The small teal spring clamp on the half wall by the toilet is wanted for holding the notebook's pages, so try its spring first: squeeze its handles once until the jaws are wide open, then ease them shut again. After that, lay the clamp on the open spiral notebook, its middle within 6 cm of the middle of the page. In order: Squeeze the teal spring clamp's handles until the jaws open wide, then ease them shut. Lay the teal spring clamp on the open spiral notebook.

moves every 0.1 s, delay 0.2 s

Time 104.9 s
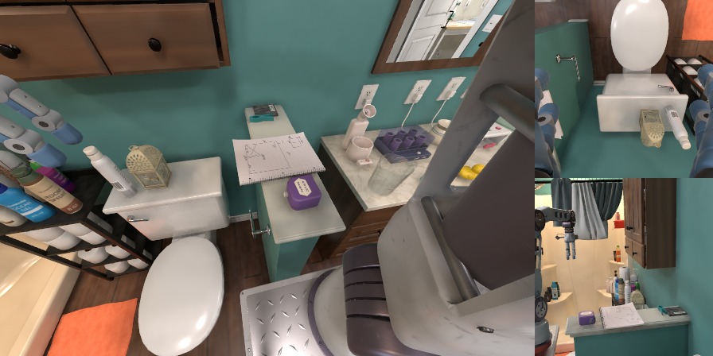C549 R429530284500600500403500478126t518426647i518574647m482574647r482426647e521470265

hold
R504502504500502500500t500504500i500496500m500496500r500504500
R511505512500504500500t500507500i500493500m500493500r500507500
R520508521500508500500t500510500i500490500m500490500r500510500
R526511529500511500500t500510500i500490500m500490500r500510500
R531513534500513500500t500509500i500490500m500490500r500510500
R534515539500514500500t500506500i500490500m500490500r500510500
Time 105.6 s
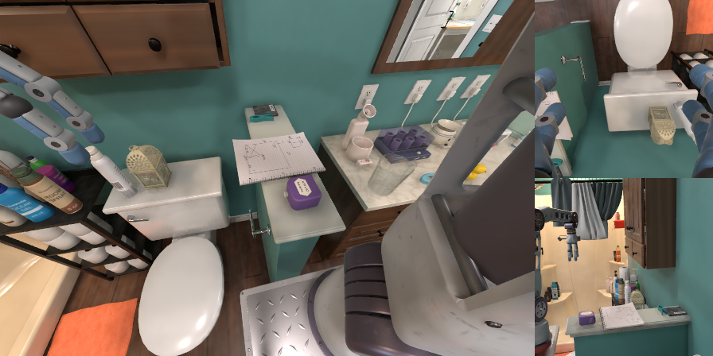C549 R435532290500600499401500486114t518435647i518565647m482565647r482435647e525469265

R536516541501515500500t500505500i500489500m500489500r500511500
R536516542501515500500t500505500i500489500m500489500r500511500
R535516542501515499500t500507500i500489500m500489500r500511500
R535517542500515499500t500508500i500489500m500489500r500511500
R534517542500515500500t500508500i500489500m500489500r500511500
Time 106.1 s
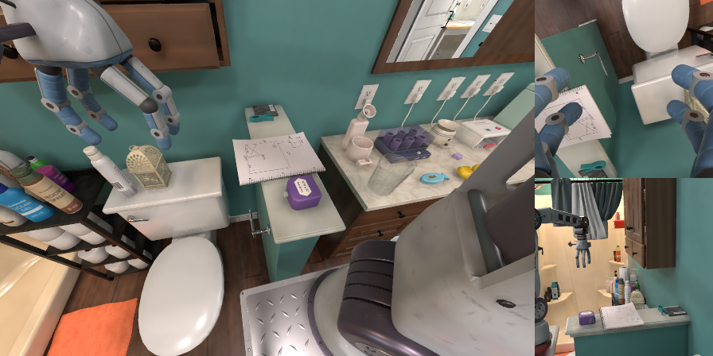C549 R453540311500600499401500512087t518446647i518549647m482549647r482451647e534468265

R534516543501515500500t500508500i500489500m500489500r500511500
R532516544501515499500t500508500i500488500m500488500r500512500
R532517545501515499500t500508500i500495500m500495500r500505500
R531517545501515499500t500509500i500495500m500495500r500505500
R530517545501516500500t500510500
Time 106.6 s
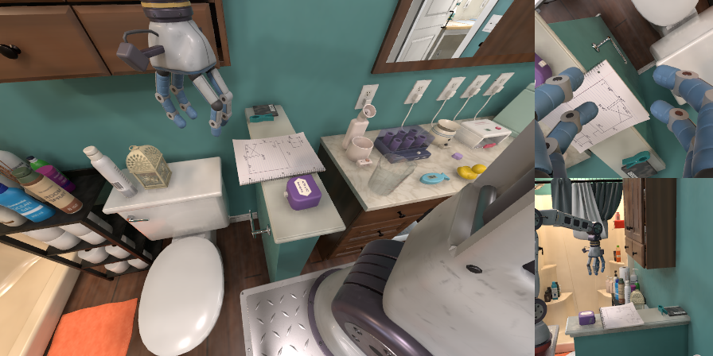C549 R470549333500600499408500538058t518459647i518532647m482532647r482468647e536468268

R529517546501516500500t500504499i500492498m500492498r500508498
R528518547501515499500t500515496i500477493m500477493r500523493
R526518548501515499500t500503500i500501500m500501500r500499500
R525517548501515500500i500507502m500507502r500493502
R524517548501515500500i500512503m500512503r500488503
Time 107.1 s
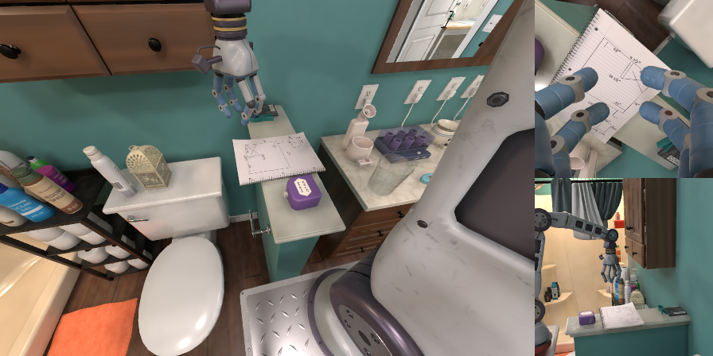C549 R485558357500600499422500562028t518474645i518518644m482518644r482482644e532469278

R522518549501515500500
R519518551500515499500
R517518552500515499500
R514518552501515500500
R511518553501515500500
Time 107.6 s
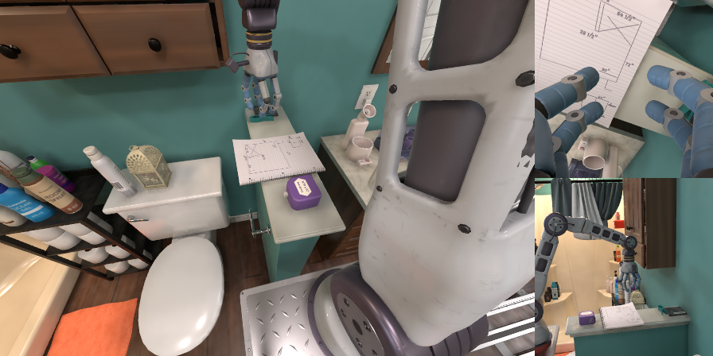C549 R496567383500600499441501581042t518471647i518529647m482529647r482471647e529475297

R507518553501515500500
R502518554501515500500
R499515550501515500500
R494515545501513500500
R493511536501510500500
